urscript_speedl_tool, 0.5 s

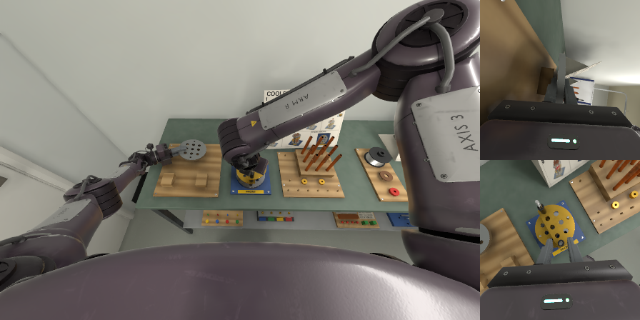R 50 516 318, 19 90 39, 90 0 -44, 29. L -285 653 500, 86 18 48, 16 -98 8, 12. Base. Head 0 56. Camera 1562, 0 83 55, 100 0 0

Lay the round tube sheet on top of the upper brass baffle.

speedl(in_tool([0.047, 0.094, 0.030, 0.11, -0.17, -0.28]), a=5) # right
rq_move(172) # right
speedl(in_tool([-0.020, 0.062, 0.001, -0.01, 0.01, 0.00]), a=5) # left
rq_move(255) # left
set_base([0.000, 0.000, 0.000])
set_head([0.00, 0.00])
